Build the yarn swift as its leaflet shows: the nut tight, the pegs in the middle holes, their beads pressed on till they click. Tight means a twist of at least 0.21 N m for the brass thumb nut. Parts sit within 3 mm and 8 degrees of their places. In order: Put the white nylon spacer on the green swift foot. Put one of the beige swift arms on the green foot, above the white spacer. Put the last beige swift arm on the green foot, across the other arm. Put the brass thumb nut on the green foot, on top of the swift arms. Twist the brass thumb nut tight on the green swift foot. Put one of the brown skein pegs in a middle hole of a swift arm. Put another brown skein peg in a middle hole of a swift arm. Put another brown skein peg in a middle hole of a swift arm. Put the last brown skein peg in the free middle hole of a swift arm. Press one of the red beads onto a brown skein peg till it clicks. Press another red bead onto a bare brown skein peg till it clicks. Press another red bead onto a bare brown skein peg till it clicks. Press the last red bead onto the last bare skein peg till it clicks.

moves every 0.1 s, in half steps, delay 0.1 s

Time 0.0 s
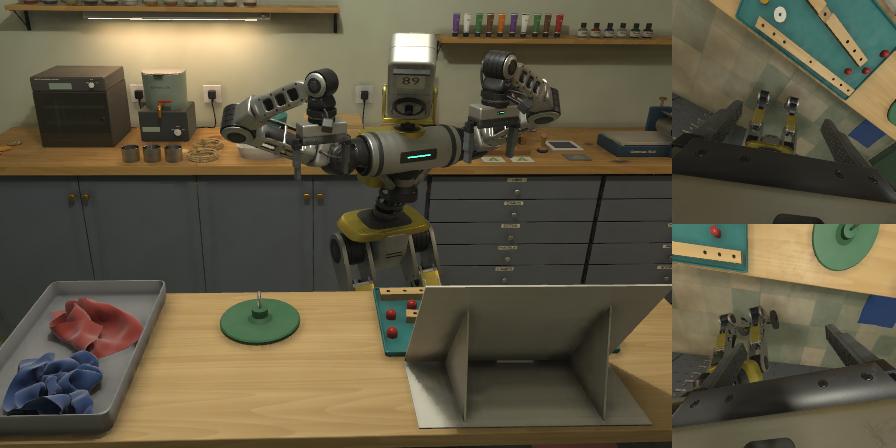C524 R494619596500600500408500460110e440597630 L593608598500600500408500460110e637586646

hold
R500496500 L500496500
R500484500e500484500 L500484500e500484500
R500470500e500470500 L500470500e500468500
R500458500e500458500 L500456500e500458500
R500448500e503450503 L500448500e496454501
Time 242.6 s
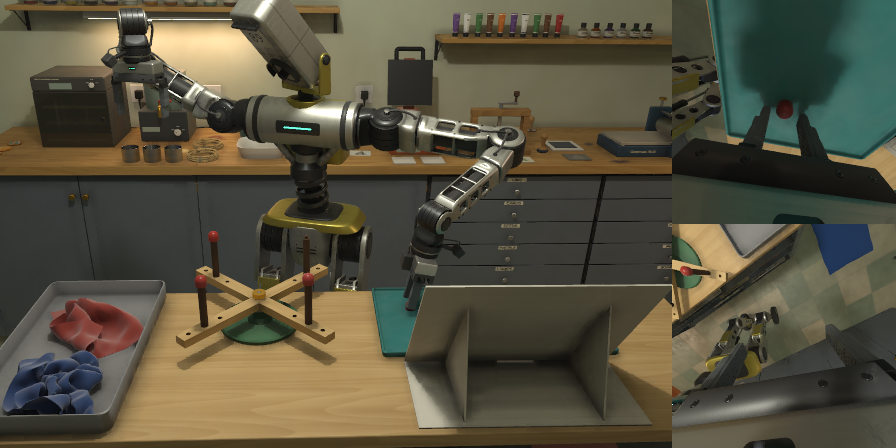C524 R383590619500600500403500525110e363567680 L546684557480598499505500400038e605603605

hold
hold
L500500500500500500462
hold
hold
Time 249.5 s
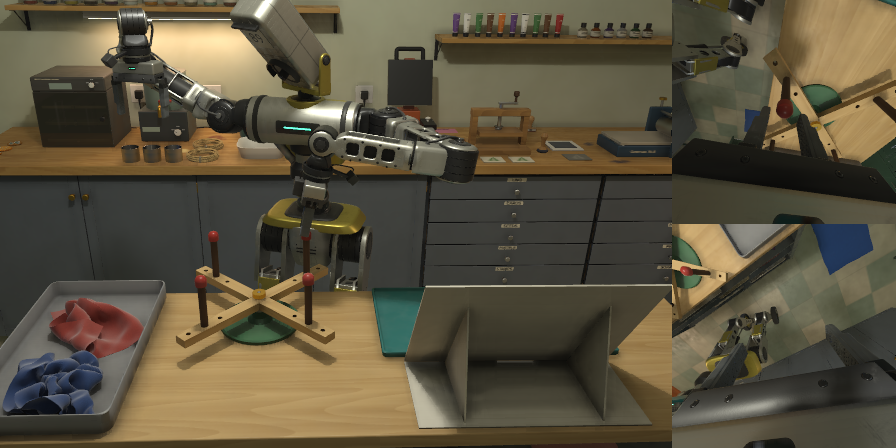C524 R383590618500600500403500525110e363567680 L485642570480598499505500400038e567599564

L537452545
L545464556500500500528
L541476552
L529486536
L515492519
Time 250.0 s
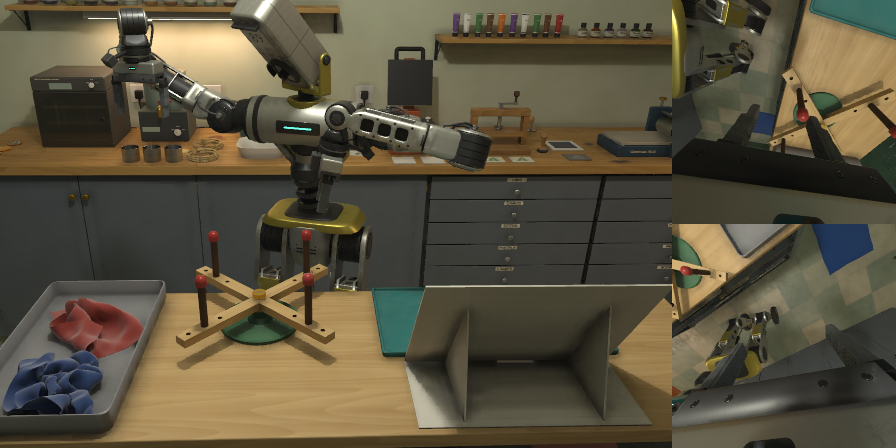C524 R383590619500600500403500525110e363567680 L495632582480598499505500400066e574593568

hold
hold
hold
hold
hold
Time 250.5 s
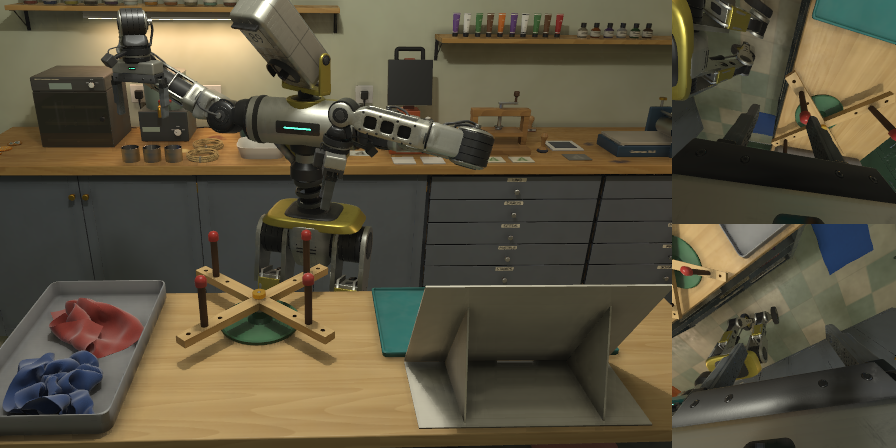C524 R383590619500600500403500525110e363567680 L496632583480598499505500400066e576592569

hold
hold
hold
hold
hold
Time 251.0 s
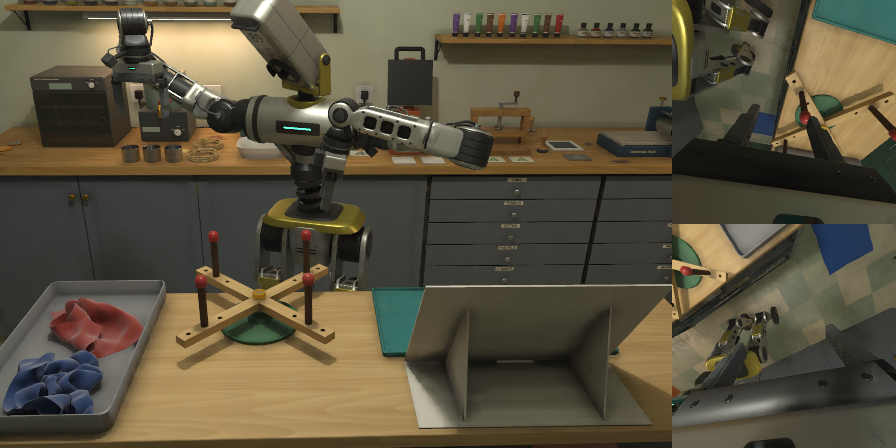C524 R383590619500600500403500525110e363567680 L496632583480598499505500400066e576592569

done
